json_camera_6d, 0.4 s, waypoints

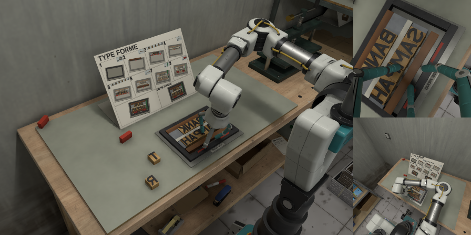R 123 77 1130, -8 49 87, 61 71 -34, 49, tips 0 -35 200, 26 15 199, -26 11 199. Base. Camera 854, 5 -74 -67
{"arm": {"position": [0.123, 0.077, 1.130], "rotation": [0.786, -0.503, 0.359, 0.612, 0.713, -0.342], "gripper": 0.049, "thumb": [0.000, -0.035, 0.200], "index": [0.026, 0.015, 0.199], "middle": [-0.026, 0.011, 0.199]}, "base": [0.000, 0.000, 0.000]}

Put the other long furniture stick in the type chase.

{"arm": {"position": [0.119, 0.081, 1.128], "rotation": [0.774, -0.511, 0.373, 0.626, 0.705, -0.334], "gripper": 0.055, "thumb": [0.000, -0.028, 0.199], "index": [0.026, 0.015, 0.199], "middle": [-0.034, 0.028, 0.202]}, "base": [0.000, 0.000, 0.000]}
